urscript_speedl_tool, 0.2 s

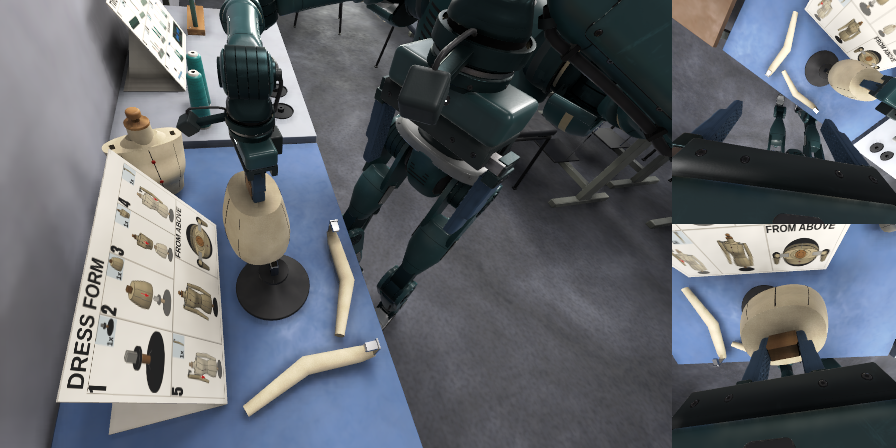R -79 430 403, 0 100 0, -43 0 90, 36. L 117 227 242, 0 100 0, -64 0 77, 110. Base. Camera 704, 12 78 61, 99 -16 0

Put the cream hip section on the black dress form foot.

speedl(in_tool([-0.035, -0.153, 0.033, -0.03, 0.00, 0.29]), a=5) # right
rq_move(255) # right
speedl(in_tool([0.000, 0.000, 0.000, 0.00, 0.00, 0.00]), a=5) # left
rq_move(0) # left
set_base([0.000, 0.000, 0.00])
